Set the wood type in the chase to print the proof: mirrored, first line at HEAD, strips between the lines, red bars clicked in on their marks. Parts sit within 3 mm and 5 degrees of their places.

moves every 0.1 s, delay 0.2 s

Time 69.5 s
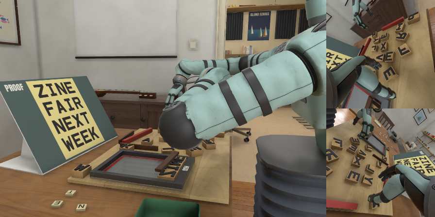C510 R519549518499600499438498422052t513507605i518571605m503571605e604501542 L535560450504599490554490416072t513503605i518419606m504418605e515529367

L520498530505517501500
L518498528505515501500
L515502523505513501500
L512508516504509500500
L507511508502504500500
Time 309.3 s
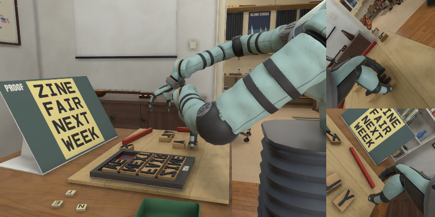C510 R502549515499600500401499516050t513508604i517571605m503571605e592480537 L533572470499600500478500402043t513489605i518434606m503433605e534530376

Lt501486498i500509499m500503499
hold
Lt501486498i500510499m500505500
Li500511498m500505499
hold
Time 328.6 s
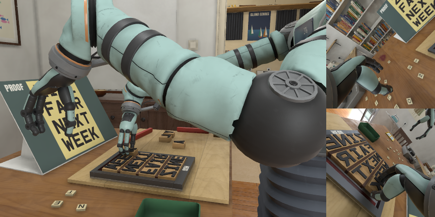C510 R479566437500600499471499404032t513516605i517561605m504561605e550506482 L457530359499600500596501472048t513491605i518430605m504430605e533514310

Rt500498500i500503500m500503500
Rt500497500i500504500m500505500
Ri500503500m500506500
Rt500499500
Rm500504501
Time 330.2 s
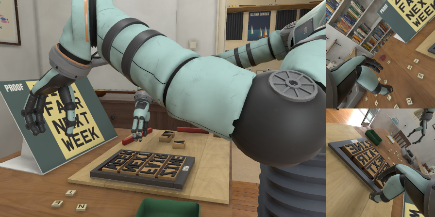C510 R490559453499600499472499404042t513512605i518566605m503567605e558503503 L457530359499600500596501472048t513491605i518430605m504430605e533514310

R529499538500498499500
R529499538
R530499539e528494526
R529499538500499499500
R527499537
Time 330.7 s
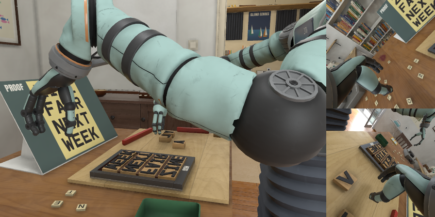C510 R505559474499600499474498404042t513512605i518566605m503567605e573503522 L457530359499600500596501472048t513491605i518430605m504430605e533514310

R527499536500499500500
R527499536
R528499537500499499500
R529500538500498499500
R527500537
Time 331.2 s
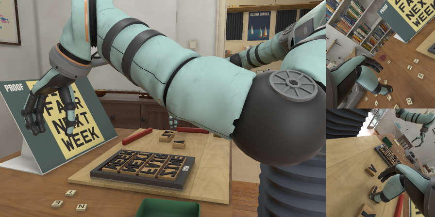C510 R520559494499600499475499403042t513512605i518566605m503567605e590499533 L457530359499600500596501472048t513491605i518430605m504430605e533514310

R525499536
R524499534500499499500
R522498531e515491505
R518499526
R515501521
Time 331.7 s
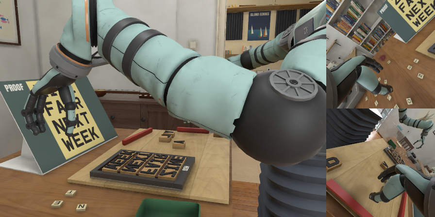C510 R534559514499600498477498403042t513512605i518566605m503567605e605496539 L457530359499600499596501472048t513491605i518430605m504430605e533514310

R511507514
R506511507
R504511502
R502508499
hold
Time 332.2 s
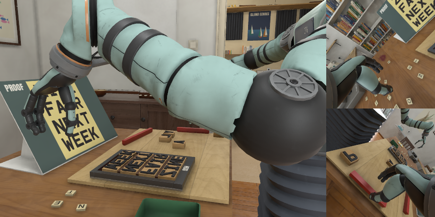C510 R540563523500600498477498403042t513512605i518566605m503567605e609495540 L457530359499600499596501472048t513491605i518430605m504430605e533514310

hold
hold
R501499500
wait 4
R501498499
R500498499
hold
R500499499
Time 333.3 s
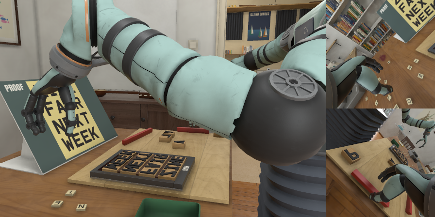C510 R540565523500600499477499403042t513512605i518566605m503567605e609496540 L457530359499600499596501472048t513491605i518430605m504430605e533514310

hold
hold
R501500500t500503500i500497500m500497500
R502502501t500505500i500495500m500495500
R502503501t500505500m500495500
R501503500t500505500i500495500m500495500
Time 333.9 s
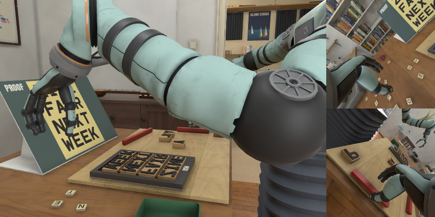C510 R540566523500600499477499403040t513513605i518565605m503566605e609496540 L457530359499600499596501472048t513491605i518430605m504430605e533514310

R501505500t500504500i500496500m500496500
R502507499i500498500m500498500
R502508499t500501500i500499500m500498500
R501508500t500503499i500498499
R501504500t500501500i500499500
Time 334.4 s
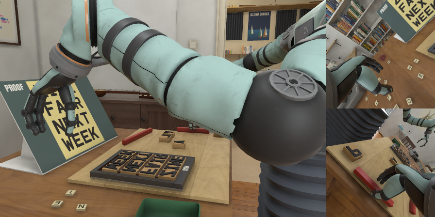C510 R540569523500600498477498403028t513519605i518559605m503560605e609498539 L457530359499600499596501472048t513491605i518430605m504430605e533514310

R501500499
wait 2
Rt500503500i500498500m500497500
Rt500505500i500495500m500495500
Rt500505500m500494500
Rt500505500i500495500m500494500
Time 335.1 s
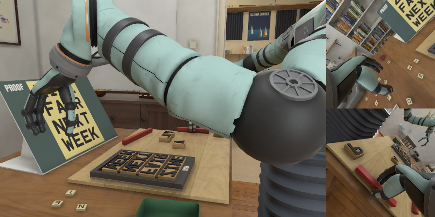C510 R540571523500600499477499403025t513520605i518558605m503558605e608500539 L457530359499600499596501472048t513491605i518430605m504430605e533514310

Rt500505500i500495500m500494500
Rt500504500i500495500m500494500
Ri500495500m500499500
Rt500503499i500498499m500498499
Rt500508497i500496498m500497498
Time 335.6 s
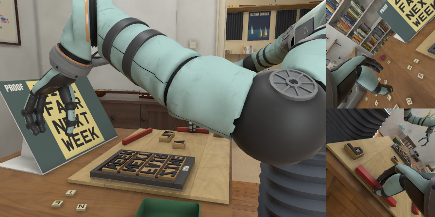C510 R540571523500600499477499403012t513526605i518551606m503550606e608500539 L457530359499600499596501472048t513491605i518430605m504430605e533514310

Rt501513495i500494497m500495497
Rt501513496i500493498
hold
hold
R501490499i499493497
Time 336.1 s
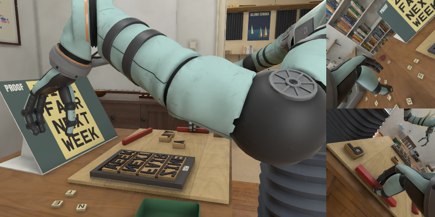C510 R540572523500600499477499403009t513528604i518550605m503550605e608500539 L457530359499600499596501472048t513491605i518430605m504430605e533514310

R500480499
R499472499500504500500
R497469495500510500500
R489476484500513500500e501485503
R480485473500514500500
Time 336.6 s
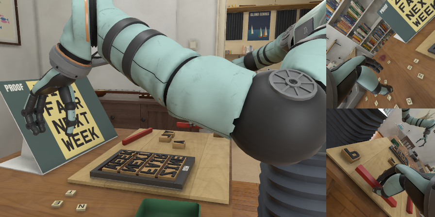C510 R540564523500600499475499403009t513528604i518550605m503550605e610496540 L457530359499600499596501472048t513491605i518430605m504430605e533514310

R476492467499515500500
R475497465499516501500
R473498465500516501500
R473497466500516501500
R473497465500516501500
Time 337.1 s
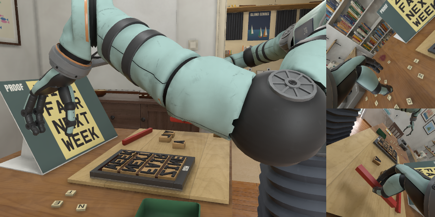C510 R529558509500600499449499414009t513528604i518550605m503550605e607492540 L457530359499600499596501472048t513491605i518430605m504430605e533514310

R473498463500516501500
R472499463500516501500
R473499464500516501500
R474498465500516500500
R474498465500515501500
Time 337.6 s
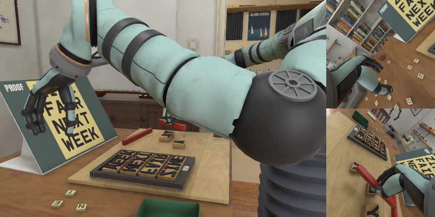C510 R513558489499600499425499434009t513528604i518550605m503550605e593495536 L457530359499600499596501472048t513491605i518430605m504430605e533514310

R473499464500515501500
R472500464500516501500
R473499464501516501500
R474498464501516501500
R474498465500516501500
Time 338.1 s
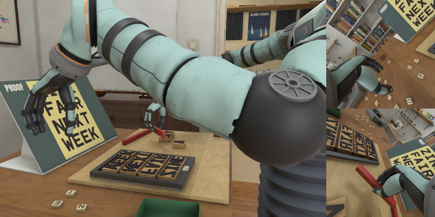C510 R497558470499600499409499459009t513528604i518550605m503550605e576499525 L457530359499600499596501472048t513491605i518430605m504430605e533514310

R474498466500516501500
R474497465501516501500e470503457
R474497464501516501500
R474497465500516501500
R475498467500516501500
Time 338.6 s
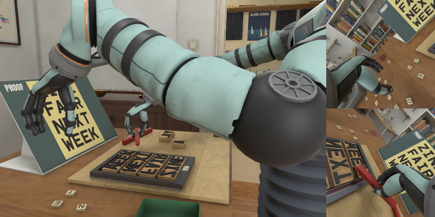C510 R482558450499600500401499488009t513528604i518550605m503550605e559503505 L457530359499600499596501472048t513491605i518430605m504430605e533514310

R477498470501514501500
R480498473501513501500
R484501476501512501500
R487506481501510501500
R494511489500507501500
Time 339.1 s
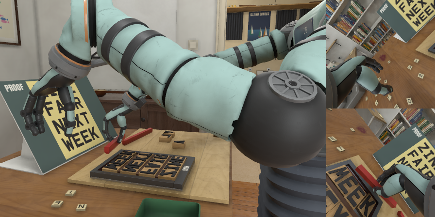C510 R467557432499600500401499516009t513528604i518550605m503550605e548503478 L457530359499600499596501472048t513491605i518430605m504430605e533514310

R500514497500504501500
R502512501
R503509501
R503504501
R503500500
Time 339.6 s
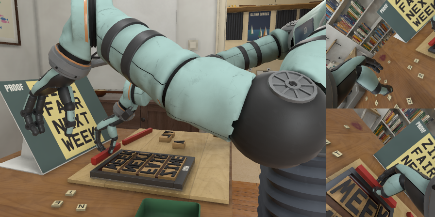C510 R463564427498600500404498527009t513528604i518550605m503550605e548504462 L457530359499600500596501472048t513491605i518430605m504430605e533514310

R503499500
R503499500
hold
hold
hold
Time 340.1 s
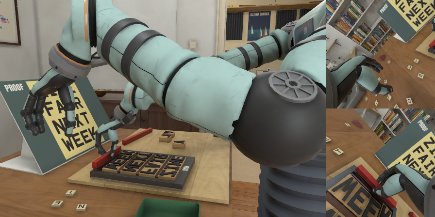C510 R464566427498600500404498527009t513528604i518550605m503550605e548505462 L457530359499600500596501472048t513491605i518430605m504430605e533514310

hold
hold
Rt500512496m501496499
hold
R504497502
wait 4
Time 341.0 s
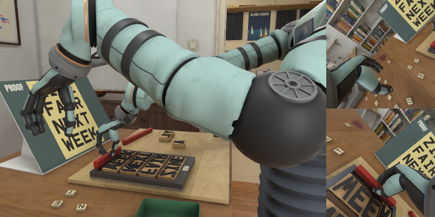C510 R464566427498600501404498527009t513528604i518550605m504550606e548505463 L457530359499600500596501472048t513491605i518430605m504430605e533514310

R502498501501501500500
R503498501501501499500
R504498500501501499500
R505498500
R506498500
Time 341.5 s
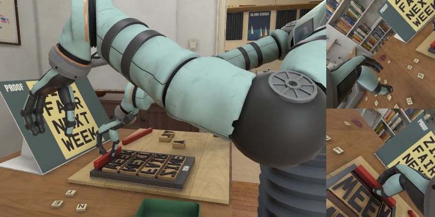C510 R464566427499600502404499528009t513528604i518550605m504550606e548505462 L457530359499600500596501472048t513491605i518430605m504430605e533514310

R505498500
R504498500
R504498501
R505498501
hold
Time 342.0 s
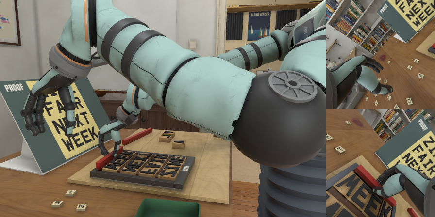C510 R466566426499600502404499529009t513528604i518550605m504550606e549506463 L457530359499600500596501472048t513491605i518430605m504430605e533514310

R504499500
hold
R503499500
R504499500
hold
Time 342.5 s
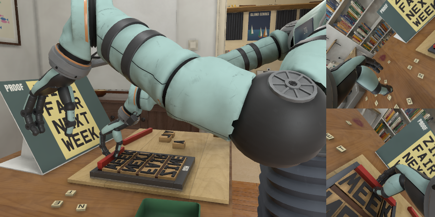C510 R467566426499600502404499529009t512528604i518550605m504550606e549506464 L457530359499600500596501472048t513491605i518430605m504430605e533514310

Rt502510497m500493497
R502497501
hold
hold
hold
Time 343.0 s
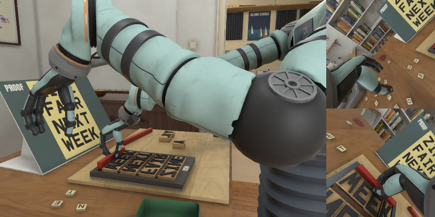C510 R467566426499600502404499529009t513529604i518551605m504550606e549507465 L457530359499600500596501472048t513491605i518430605m504430605e533514310

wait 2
R501498500t501509497i500494498m500496498
R501499499500499500500t501507498i500495499
Rt501506498i500496499
Rt502505499m500497499
Rt502504499i499497499
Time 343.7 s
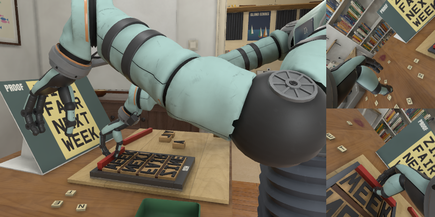C510 R467566426500600502404499528010t512528604i518551605m504550606e549506464 L457530359499600500596501472048t513491605i518430605m504430605e533514310

hold
Rt502504499
Rt502503499
Ri500497499
hold
R502498500
Ri500498500
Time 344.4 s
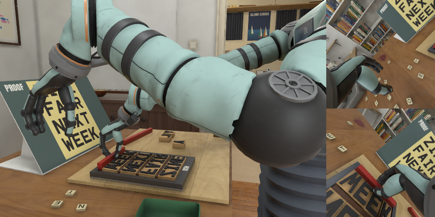C510 R467566426500600502404499528010t512528604i517551605m504551606e549506464 L457530359499600500596501472048t513491605i518430605m504430605e533514310

Rt502502500m500498499
Rt501501500i500499500m500499500
R502497500t500499500i500500499m500501500
R502496500i500501500m500501500
Rt500498500i500502500m500502500
R502497501t501498500i500503500m500503500
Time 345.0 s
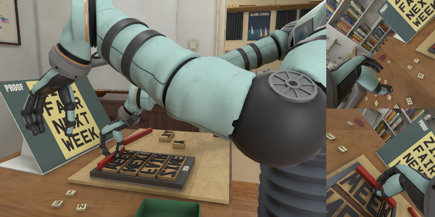C510 R467566426500600502404499528012t512526604i517551605m504551606e549506464 L457530359499600500596501472048t513491605i518430605m504430605e533514310

Rt501496500i500504500m500504500
R502498501t501496500
Rm500504500
Rt500499500m500502499
hold
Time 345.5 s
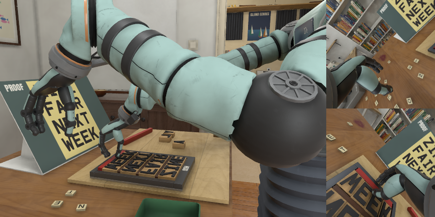C510 R467566426499600502404499528020t512523604i517556605m504555606e549506464 L457530359499600500596501472048t513491605i518430605m504430605e533514310

hold
hold
R502489502
R503480505
R504482516500501500500
R506488529500502500500
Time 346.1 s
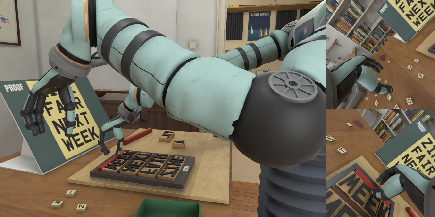C510 R467563426499600502404499528022t512522604i517556605m504557605e549506465 L457530359499600500596501472048t513491605i518430605m504430605e533514310

R508493539499502500500
R509496545499503500500e508501539
R510498546500503500500
R510499545500503500500
R510500545500503500500
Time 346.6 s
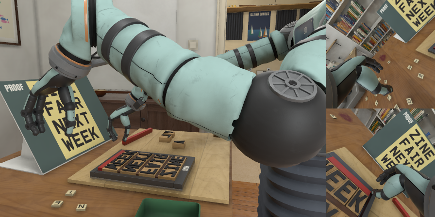C510 R470559445499600502405498532022t512522604i517556605m504557605e551506484 L457530359499600500596501472048t513491605i518430605m504430605e533514310

R510499546500503500500
R509498545500503500500e513496529
R508498545500503499500
R508497546500503499500
R508497546499503500500
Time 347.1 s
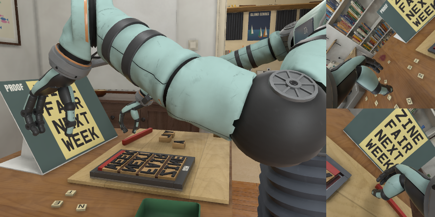C510 R475559470499600502407498537022t512522604i517556605m504557605e559506503 L457530359499600500596501472048t513491605i518430605m504430605e533514310

R508498543499503500500
R508499539500503500500
R507500533
R506502526500502500500
R505508518
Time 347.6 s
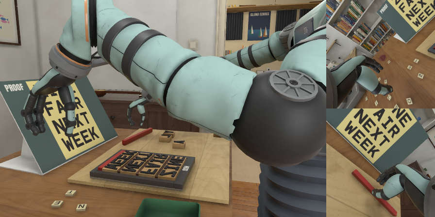C510 R479559494499600501409499542022t512522604i517556605m504557605e568504516 L457530359499600500596501472048t513491605i518430605m504430605e533514310

R503512510e502502501
R502511504
R501507501
R501503500
hold
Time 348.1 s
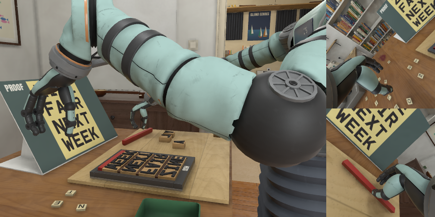C510 R480564501499600501410499543022t512522604i517556605m504557605e571505519 L457530359499600499596501472048t513491605i518430605m504430605e533514310

hold
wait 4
R500499499
hold
hold
hold
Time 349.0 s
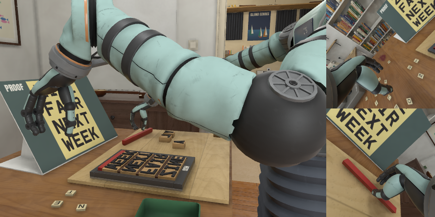C510 R480565501499600501410499543022t512522604i517556605m504557605e571506518 L457530359499600500596501472048t513491605i518430605m504430605e533514310

R500502500t500497500i500503500m500502500
R499506500
R500507500
R501506500
R501506500
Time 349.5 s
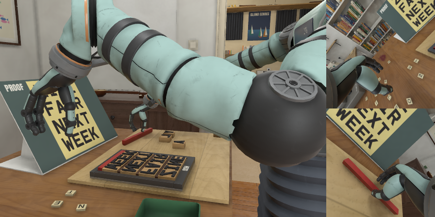C510 R479567501499600501410499543026t512520604i517558606m503559605e570506517 L457530359499600499596501472048t513491605i518430605m504430605e533514310

R501505500
R501505501
R501504501
R501502500
hold
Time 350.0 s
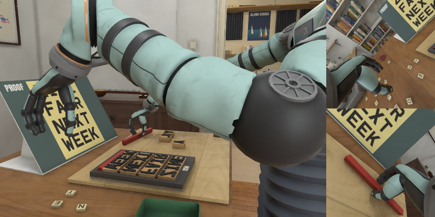C510 R479571501499600501410499543027t512519604i517559606m503559605e570508516 L457530359499600500596501472048t513491605i518430605m504430605e533514310

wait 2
Rt501504500i500494500m500495500
hold
Ri500494500m500495500
Rt500504501i500494500m500495500
Ri500494500m500495500
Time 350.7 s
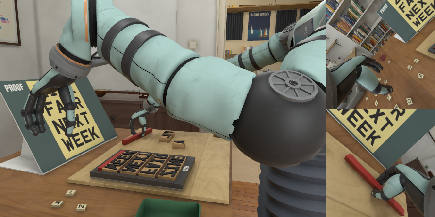C510 R479572501499600501410499543021t513522604i517555606m503556605e570509515 L457530359499600500596501472048t513491605i518430605m504430605e533514310

Rt500504500i500494500m500495500
Rt500506500i500496500m500495500
Rt500502499i500499499m500495500
Rt500505499i500495498m500499499
Rt501509497i500491497m500498498
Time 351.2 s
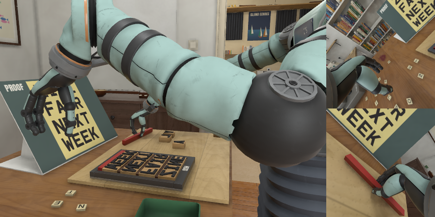C510 R479572501499600501410499543011t513525605i517549606m503550606e570509515 L457530359499600500596501472048t513491605i518430605m504430605e533514310

Rt501515495i500489496m500497497
Rt501515495m500496498
Rt501515495i499489496
R501493500
R501484500
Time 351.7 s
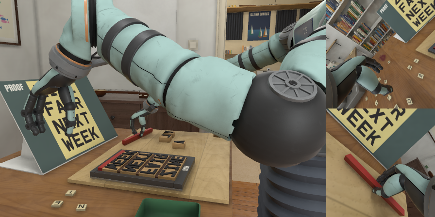C510 R479572501499600501410499543009t513527605i518548606m503549605e570509515 L457530359499600499596501472048t513491605i518430605m504430605e533514310

R501477500500496501500m501495498
R502472501500489501500
R503473497500484500500
R504478490500482499500
R506485483500482500500
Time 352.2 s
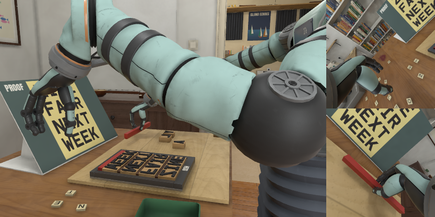C510 R479563501498600501407498536009t512527604i518548606m504549605e571505519 L457530359499600500596501472048t513491605i518430605m504430605e533514310

R508492478500482500500
R509497475500482500500
R509498474499482500500
R510498475499482500500
R510498474500482500500t503514496
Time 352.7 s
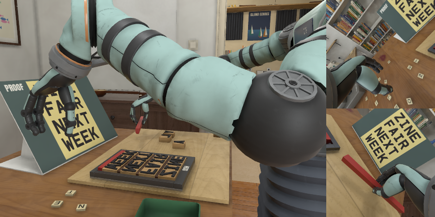C510 R482557491498600501400498502009t512527604i518548606m504549605e573502522 L457530359499600500596501472048t513491605i518430605m504430605e533514310

R509498474500482500500
R508497474500482499500e494497496
R508497474499482499500
R508497475499482500500
R508498475500482500500
